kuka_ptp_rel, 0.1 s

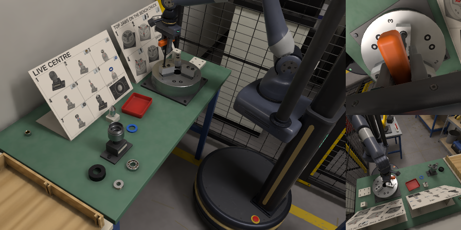R joints -33 41 67 0 72 -60, 501 291 221, 0 0 -100, 100 6 0, 20. Torso joints 529. Base. Camera -291 1123 863, 47 -57 -67, -70 -71 11

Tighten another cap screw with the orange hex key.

PTP_REL {A1 0.21, A2 -0.31, A3 0.38, A4 0.36, A5 -0.36, A6 -13.16}
GRIP(0.1)
